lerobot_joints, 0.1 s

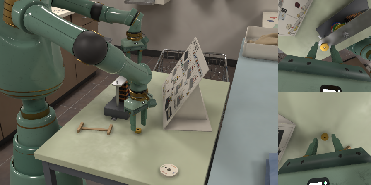R joints 79 54 -113 98 -124 67 -92, 413 -316 36, 0 0 -100, -83 -55 0, 46. L joints 71 8 -77 81 106 -117 -152, 464 -3 166, 0 0 -100, -99 -17 0, 41. Torso joints 411. Base. Camera 189 -1278 662, 20 87 -44, 97 -23 0
{"right_j1.pos": 79.2, "right_j2.pos": 54.4, "right_j3.pos": -113.2, "right_j4.pos": 97.9, "right_j5.pos": -123.6, "right_j6.pos": 66.9, "right_j7.pos": -92.2, "right_grip.pos": 42, "left_j1.pos": 71.4, "left_j2.pos": 8.2, "left_j3.pos": -76.8, "left_j4.pos": 81.3, "left_j5.pos": 105.6, "left_j6.pos": -117.4, "left_j7.pos": -151.6, "left_grip.pos": 37, "t1.pos": 411.1, "forward.pos": 0.0, "left.pos": 0.0, "turn_left.pos": 0.0}

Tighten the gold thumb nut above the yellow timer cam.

{"right_j1.pos": 79.2, "right_j2.pos": 54.4, "right_j3.pos": -113.2, "right_j4.pos": 97.9, "right_j5.pos": -123.6, "right_j6.pos": 66.9, "right_j7.pos": -92.2, "right_grip.pos": 42, "left_j1.pos": 72.4, "left_j2.pos": 8.4, "left_j3.pos": -78.4, "left_j4.pos": 81.3, "left_j5.pos": 106.0, "left_j6.pos": -115.7, "left_j7.pos": -137.2, "left_grip.pos": 37, "t1.pos": 411.1, "forward.pos": 0.1, "left.pos": 0.0, "turn_left.pos": 0.0}
